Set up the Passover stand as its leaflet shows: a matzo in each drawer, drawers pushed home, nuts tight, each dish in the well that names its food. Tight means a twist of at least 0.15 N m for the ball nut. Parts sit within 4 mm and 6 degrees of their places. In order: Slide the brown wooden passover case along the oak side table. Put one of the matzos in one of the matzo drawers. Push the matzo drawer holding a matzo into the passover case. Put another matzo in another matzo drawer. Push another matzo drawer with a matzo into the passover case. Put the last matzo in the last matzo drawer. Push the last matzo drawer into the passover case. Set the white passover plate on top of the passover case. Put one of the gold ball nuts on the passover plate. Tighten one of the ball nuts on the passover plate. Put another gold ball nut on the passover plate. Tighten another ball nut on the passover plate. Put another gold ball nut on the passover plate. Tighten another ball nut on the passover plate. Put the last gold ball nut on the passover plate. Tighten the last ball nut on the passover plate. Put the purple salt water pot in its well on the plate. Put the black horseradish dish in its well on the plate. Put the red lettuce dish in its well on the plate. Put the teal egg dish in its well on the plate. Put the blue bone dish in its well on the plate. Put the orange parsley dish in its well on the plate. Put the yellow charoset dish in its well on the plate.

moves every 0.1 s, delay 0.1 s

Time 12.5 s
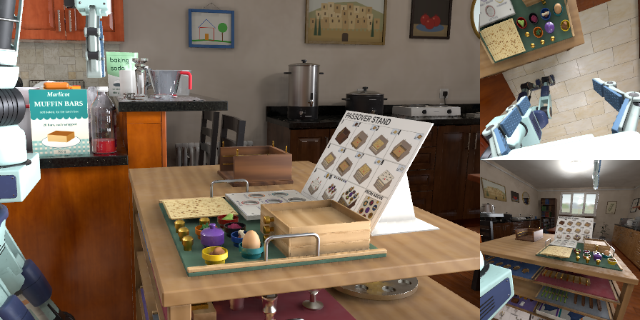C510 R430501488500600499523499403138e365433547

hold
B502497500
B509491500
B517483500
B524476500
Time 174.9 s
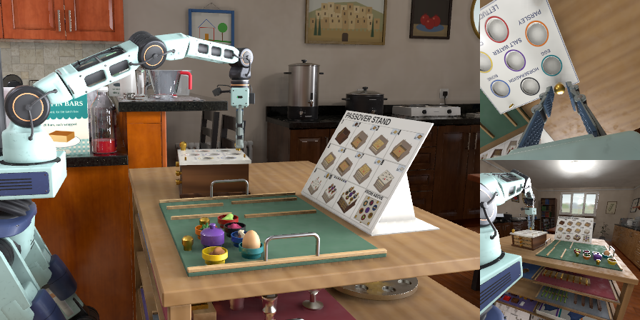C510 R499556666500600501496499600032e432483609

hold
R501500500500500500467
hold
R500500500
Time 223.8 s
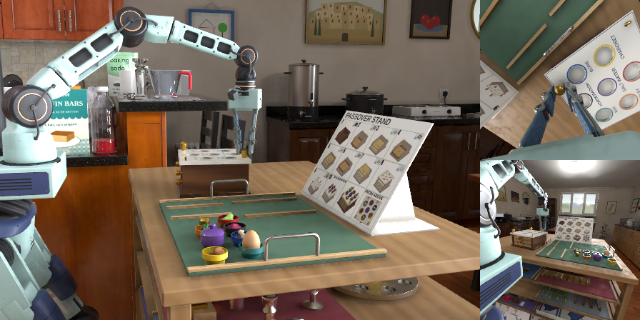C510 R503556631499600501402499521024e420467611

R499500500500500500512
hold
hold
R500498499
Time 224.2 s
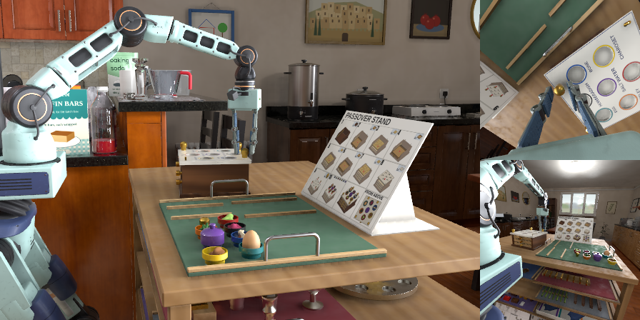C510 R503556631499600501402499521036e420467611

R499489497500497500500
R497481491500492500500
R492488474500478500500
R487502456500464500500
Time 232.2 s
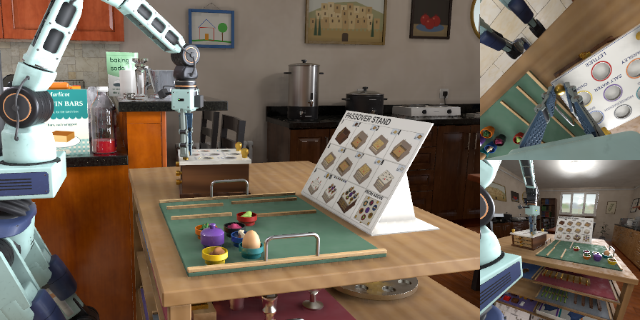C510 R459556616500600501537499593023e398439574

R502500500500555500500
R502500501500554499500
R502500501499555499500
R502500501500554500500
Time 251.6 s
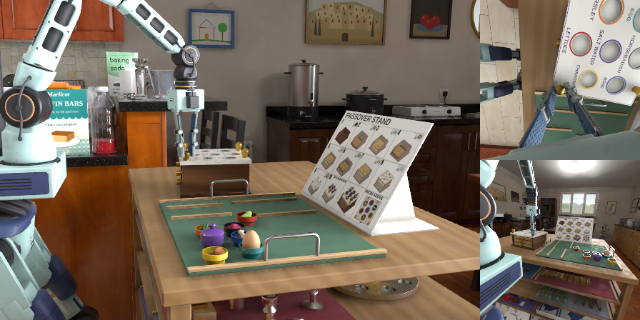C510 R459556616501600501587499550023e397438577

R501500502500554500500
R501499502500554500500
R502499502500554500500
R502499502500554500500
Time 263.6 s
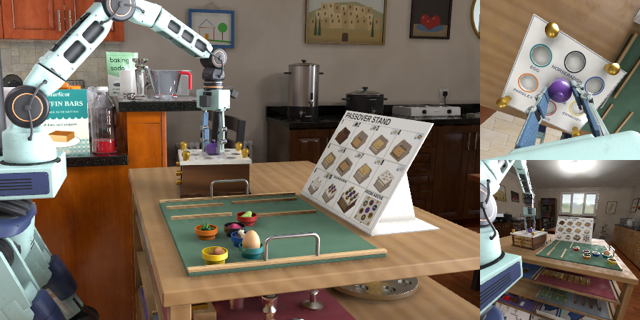C510 R478557645500600499580499440050e413453596

hold
R500500500500500500514
R500500500500500500509
hold
hold
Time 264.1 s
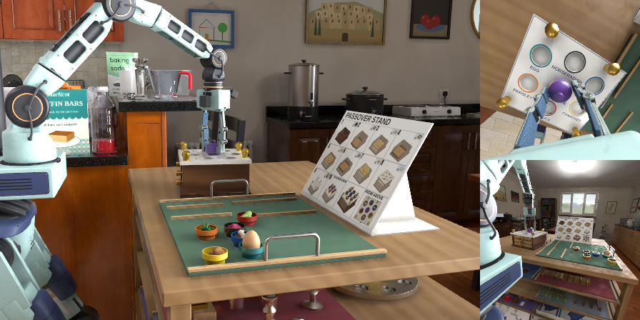C510 R478557645500600499580499440059e413453596

R500494500
R500483500
R500471496
R501463489
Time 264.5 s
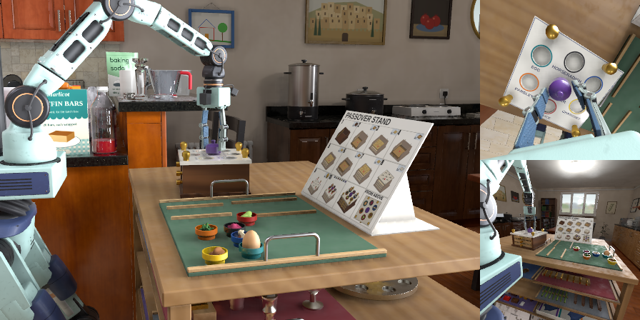C510 R478552645500600499580499440059e411451595

R503468475500499500500
R506484457
R507497445500499500504
R508501442500499500500
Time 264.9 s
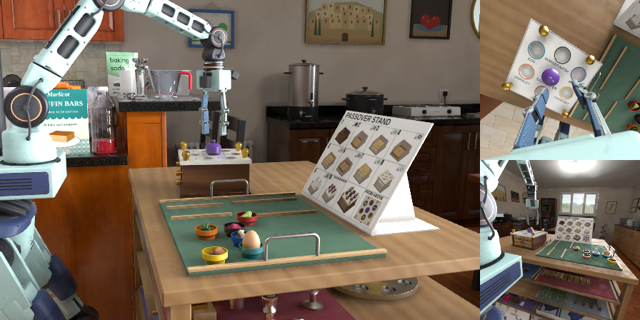C510 R480541631501600500581499441059e407445587

R508501442500499501500
R508501443500499501497
R509501442499498500500
R509499444
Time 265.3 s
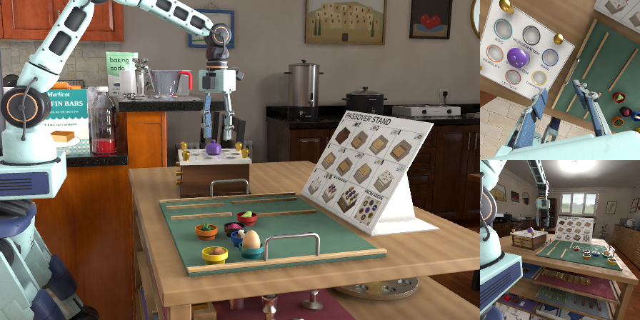C510 R484542606500600500582500442060e405443577

R509498443499499500500
R508499443500499500500
R508502442500499500500
R508506443499499500505
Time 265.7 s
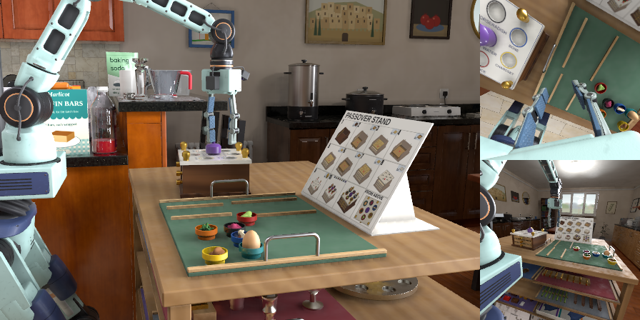C510 R488541581501600500583500444060e406443569

R508511442499499500500
R508515444
R508520446500499500497
R509525449
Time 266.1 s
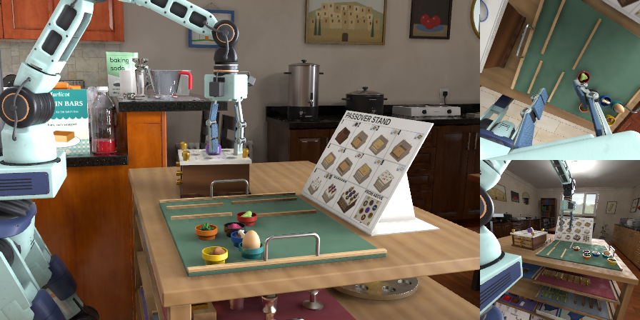C510 R491546559500600500584500445065e409445563

R509530451499499500500
R508535453
R507537455
R505535457
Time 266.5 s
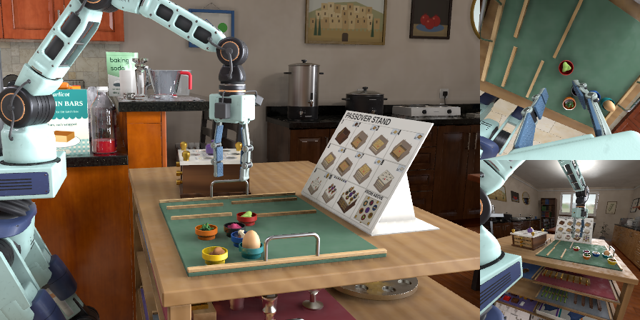C510 R495561535500600500584500446062e419455551

R504528464
R502521473
R502512484
hold
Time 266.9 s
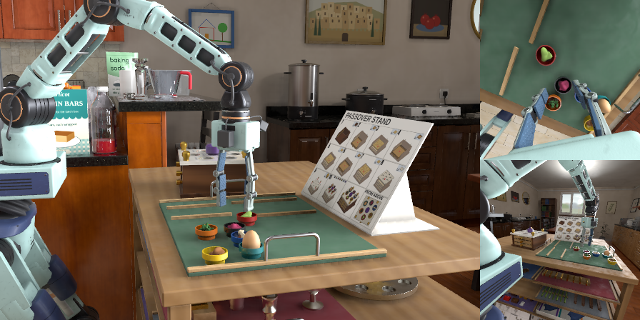C510 R497571522500600500584500446062e423460545

R500500499500499499500
hold
R500500500
R501506501
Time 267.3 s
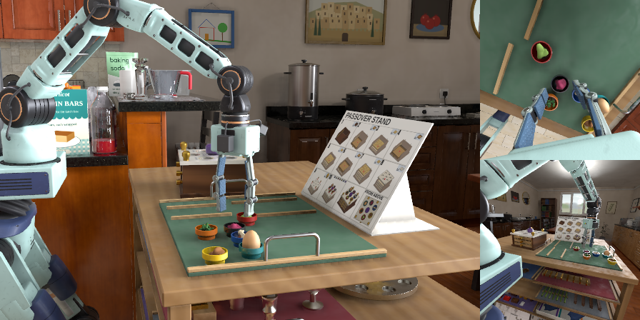C510 R497573520501600500585499447062e423461544

R500516500
R500523499
R500524499
R500517500
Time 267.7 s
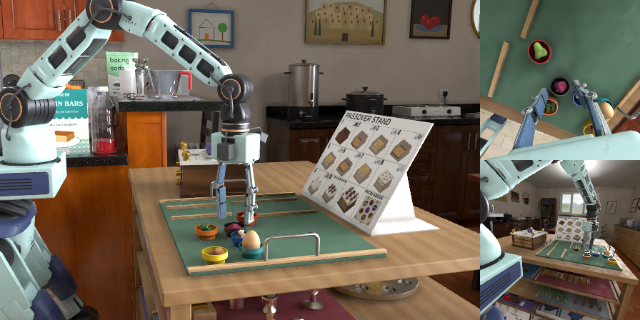C510 R497578520501600500585499447062e425464543

R500508500
hold
R500500500
R500500500500500500478
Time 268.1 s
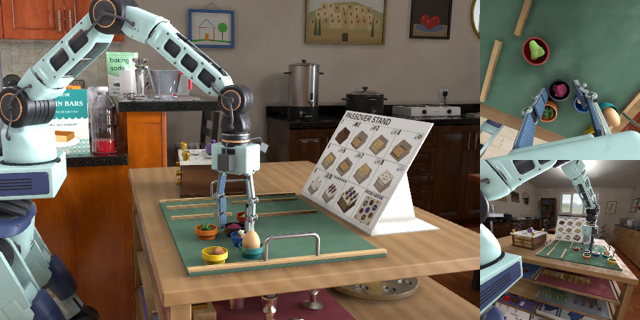C510 R497583520501600500585499447062e427466543

hold
hold
hold
hold
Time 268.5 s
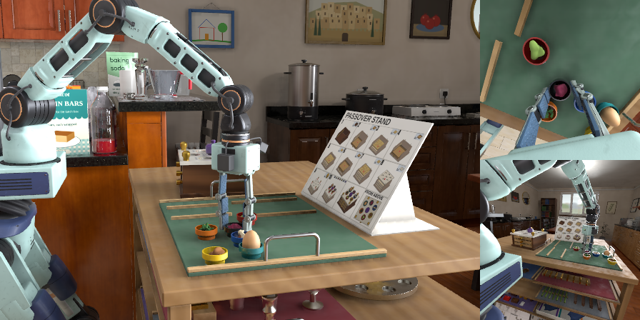C510 R497583520501600500585499447050e427466543

hold
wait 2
R500489503
R500478507
R500469519499501500500
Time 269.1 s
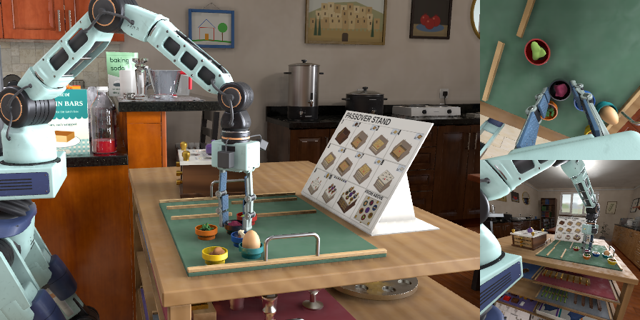C510 R497578521501600500585499447049e425463544

R500466531
R500464538
R499463539
R500463539501501501500
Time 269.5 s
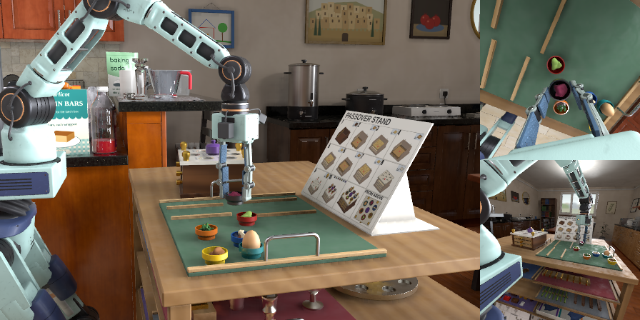C510 R497563536501600499584498446049e419454553

R500463540
R500465540501501500500
R499467541500501500500
R499471543
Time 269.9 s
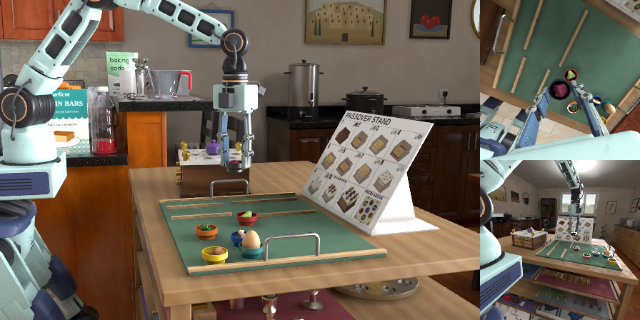C510 R496549551501600499583499445049e415449559

R501474546500501501500
R501479549
R499485551501501500500
R499489553
